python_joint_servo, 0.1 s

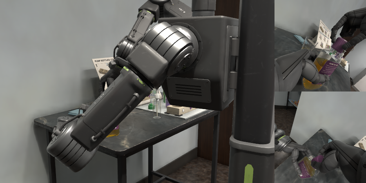R joints 126 21 -131 130 64 -62 125, 433 -68 154, -4 5 -100, 98 -17 -5, 21, tips 21 23 104, 19 55 105, 4 57 104, -8 35 47, -18 35 43. L joints 36 28 -61 86 127 -42 -8, 429 -64 62, -60 -77 -23, -79 62 -3, 39, tips 14 -13 105, 18 -65 105, 3 -64 106, -10 -62 102, -22 -61 92. Torso joints 650. Base. Camera -190 805 397, 48 -85 -20, -87 -49 -1
right.servo_j([2.196, 0.371, -2.291, 2.275, 1.112, -1.090, 2.182])
right.gripper.move(0.021)
right.move_thumb(0.021, 0.023, 0.104)
right.move_index(0.019, 0.055, 0.105)
right.move_middle(0.004, 0.057, 0.104)
right.move_ring(-0.008, 0.035, 0.047)
right.move_little(-0.018, 0.035, 0.043)
left.servo_j([0.629, 0.488, -1.064, 1.494, 2.212, -0.740, -0.137])
left.gripper.move(0.039)
left.move_thumb(0.014, -0.013, 0.105)
left.move_index(0.018, -0.065, 0.105)
left.move_middle(0.003, -0.064, 0.106)
left.move_ring(-0.010, -0.062, 0.102)
left.move_little(-0.022, -0.061, 0.092)
torso.move(0.650)
base.move(0.000, 0.000, 0.000)

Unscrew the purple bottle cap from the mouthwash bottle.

right.servo_j([2.184, 0.403, -2.283, 2.286, 1.077, -1.080, 2.135])
right.gripper.move(0.004)
right.move_thumb(0.013, 0.061, 0.083)
right.move_index(0.018, 0.036, 0.097)
right.move_middle(0.004, 0.038, 0.095)
right.move_ring(-0.009, 0.036, 0.047)
right.move_little(-0.018, 0.034, 0.043)
left.servo_j([0.629, 0.486, -1.062, 1.488, 2.215, -0.750, -0.145])
left.gripper.move(0.023)
left.move_thumb(0.011, -0.052, 0.089)
left.move_index(0.017, -0.046, 0.101)
left.move_middle(0.004, -0.049, 0.101)
left.move_ring(-0.010, -0.058, 0.101)
left.move_little(-0.023, -0.059, 0.092)
